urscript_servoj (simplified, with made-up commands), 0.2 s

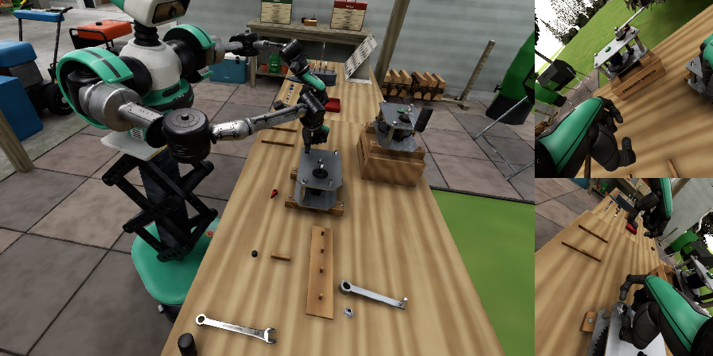R joints 90 13 -82 67 102 -62 -36, 542 96 962, 0 0 -100, 8 100 0, 9, tips 8 30 107, 28 64 108, 6 44 71, -10 41 63, -21 40 57. L joints 88 75 -74 120 60 -79 61, 501 300 1023, 0 0 -100, -97 -26 0, 16, tips 17 -25 106, 17 -68 107, 6 -43 74, -10 -40 66, -21 -39 60. Torso joints 256. Base. Camera 662 -687 1447, -24 74 -62, 94 35 5
right: servoj([1.5637, 0.2232, -1.4394, 1.1771, 1.7857, -1.0786, -0.6268])
right: rq_move(231)
right: set_thumb([0.008, 0.030, 0.107])
right: set_index([0.028, 0.064, 0.108])
right: set_middle([0.006, 0.044, 0.071])
right: set_ring([-0.010, 0.041, 0.063])
right: set_little([-0.021, 0.040, 0.057])
left: servoj([1.5374, 1.3103, -1.2829, 2.0964, 1.0558, -1.3854, 1.0576])
left: rq_move(213)
left: set_thumb([0.017, -0.025, 0.106])
left: set_index([0.017, -0.068, 0.107])
left: set_middle([0.006, -0.043, 0.074])
left: set_ring([-0.010, -0.040, 0.066])
left: set_little([-0.021, -0.039, 0.060])
set_torso([0.256])
set_base([0.000, 0.000, 0.0000])

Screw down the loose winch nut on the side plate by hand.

right: rq_move(249)
right: set_thumb([0.008, 0.035, 0.106])
right: set_index([0.027, 0.058, 0.107])
left: rq_move(212)
set_base([0.000, 0.000, -0.0001])
